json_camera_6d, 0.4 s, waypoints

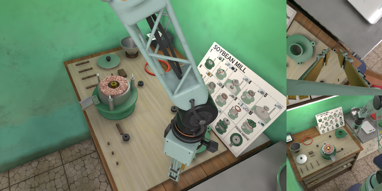R 119 254 771, -1 69 72, -53 61 -59, 36. Base. Camera 835, 0 -70 -72
{"arm": {"position": [0.119, 0.254, 0.771], "rotation": [0.847, 0.389, -0.363, -0.532, 0.611, -0.586], "gripper": 0.036}, "base": [0.000, 0.000, 0.000]}

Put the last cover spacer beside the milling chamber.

{"arm": {"position": [0.117, 0.284, 0.799], "rotation": [0.844, 0.385, -0.373, -0.536, 0.606, -0.588], "gripper": 0.036}, "base": [0.000, 0.000, 0.000]}
